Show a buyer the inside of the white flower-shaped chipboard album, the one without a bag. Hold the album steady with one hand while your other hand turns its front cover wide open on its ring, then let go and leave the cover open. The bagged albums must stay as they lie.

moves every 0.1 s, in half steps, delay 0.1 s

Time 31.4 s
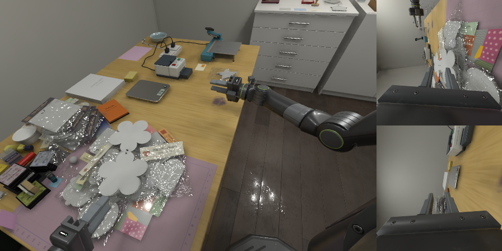C547 R521615419413504549514597518028e603599329 L439619294527530591482595474029e458572187

hold
hold
hold
hold
L502498499
done
